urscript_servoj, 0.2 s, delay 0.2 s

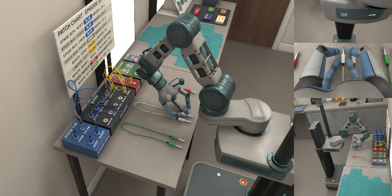R joints -20 28 30 124 19 69 -69, 341 -18 884, -71 -1 -71, 49 71 -51, 30, tips 0 -24 157, 24 0 158, 0 24 157, -24 0 157. Torso joints 590. Base. Camera 215 845 1758, 24 -69 -68, -94 -35 2
servoj([-0.3465, 0.4953, 0.5308, 2.1714, 0.3311, 1.2005, -1.2038])
rq_move(208)
set_thumb([0.000, -0.024, 0.157])
set_index([0.024, 0.000, 0.158])
set_middle([0.000, 0.024, 0.157])
set_ring([-0.024, 0.000, 0.157])
set_torso([0.590])
set_base([0.000, 0.000, 0.0000])

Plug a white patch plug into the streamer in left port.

servoj([-0.3465, 0.4981, 0.5482, 2.1686, 0.3227, 1.1841, -1.1965])
rq_move(207)
set_index([0.024, 0.000, 0.157])
